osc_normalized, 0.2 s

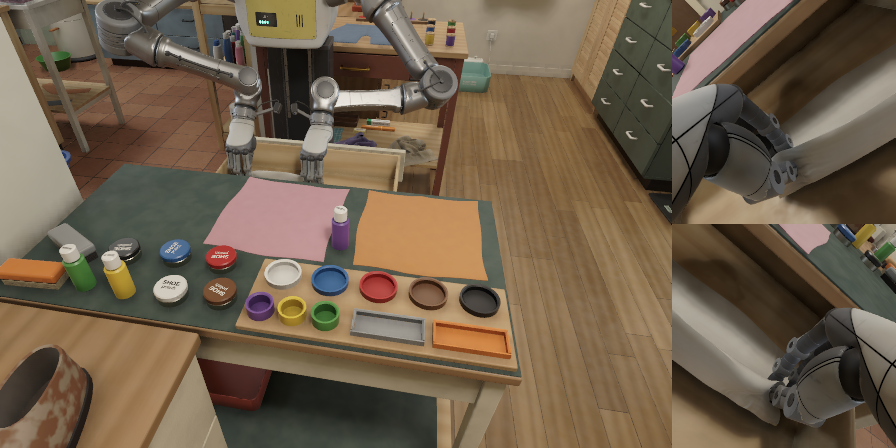R 523 -21 724, 7 -3 -100, 100 1 7, 0, tips 18 49 132, 27 62 135, 6 59 134, -11 56 132. L 528 167 725, 7 3 -100, -100 6 -7, 0, tips 19 -50 131, 25 -63 135, 7 -61 134, -11 -59 131. Base. Camera 1505 383 1376, -77 -12 -63, -15 99 0

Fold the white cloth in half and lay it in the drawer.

[-0.028, -0.003, -0.022, 0.000, 0.000, 0.000, 1.00, 0.000, 0.000, 0.000, 0.000, 0.000, 0.000, 0.000, 0.000, 0.000, 0.000, 0.000, 0.000, -0.029, 0.000, -0.024, 0.000, -0.007, 0.000, 1.00, 0.006, -0.007, -0.003, 0.000, 0.000, 0.000, -0.002, 0.007, -0.001, 0.000, 0.000, 0.000, 0.000, 0.000, 0.000]
